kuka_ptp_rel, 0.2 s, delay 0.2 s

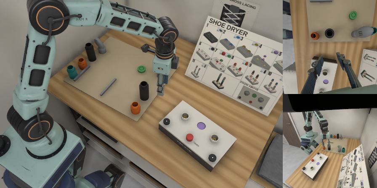R joints 13 25 -24 98 11 59 37, 447 -260 959, 0 -1 -100, 98 21 0, 54. Torso joints 305. Base. Camera -115 -528 1746, 49 33 -81, 52 -86 -4

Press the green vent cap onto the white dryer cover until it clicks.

PTP_REL {A1 -3.74, A2 1.88, A3 1.74, A4 -2.43, A5 -0.38, A6 0.35, A7 2.70}
